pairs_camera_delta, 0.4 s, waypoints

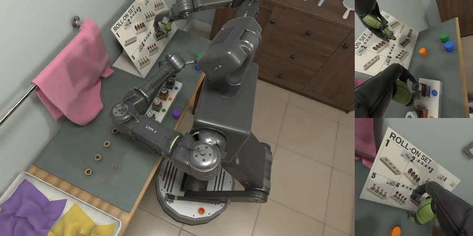R -71 -411 1209, -6 50 87, -77 -57 28, 33, tips 15 23 124, 23 71 125, 6 71 125, -10 41 66, -21 39 60. L -32 -199 1191, -6 53 84, 26 82 -50, 11, tips 17 -28 124, 16 -63 125, 6 -45 62, -10 -43 56, -22 -42 50. Base. Camera 1836, 6 -49 -87

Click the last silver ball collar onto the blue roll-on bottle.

R: position x=+0 y=+0 z=+0 rotation rx=+0.0 ry=-0.2 rz=-0.1 grip=+1 thumb thumb_x=+0 thumb_y=+0 thumb_z=+0 index index_x=+0 index_y=+1 index_z=+0 middle middle_x=+0 middle_y=+1 middle_z=+0 ring ring_x=+0 ring_y=+0 ring_z=+0 little little_x=+0 little_y=+0 little_z=+0 | L: position x=-2 y=+0 z=+1 rotation rx=-0.1 ry=-0.1 rz=+0.0 grip=-11 thumb thumb_x=+2 thumb_y=-22 thumb_z=-7 index index_x=+3 index_y=+22 index_z=-9 ring ring_x=+0 ring_y=+0 ring_z=+0 little little_x=+0 little_y=+0 little_z=+0 | base forward=+0 left=+0 turn_left=+0.0
